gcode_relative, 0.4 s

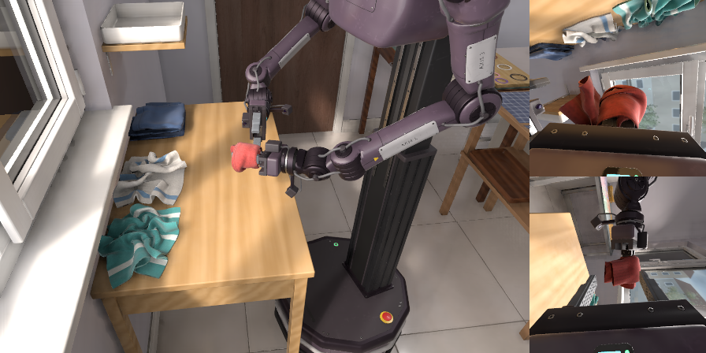R 323 -89 963, 40 91 -9, 3 8 100, 74. L 397 -27 978, 80 -60 -7, 60 76 26, 4. Base. Camera 633 753 1577, -29 -72 -64, -93 37 0

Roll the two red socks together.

T1 G91 G1 X4.9 Y-0.8 Z23.8 A11.9 B-5.6 C-2.7 S80.7
T2 G91 G1 X6.4 Y-2.5 Z50.7 A-2.1 B1.1 C-0.1 S0.0
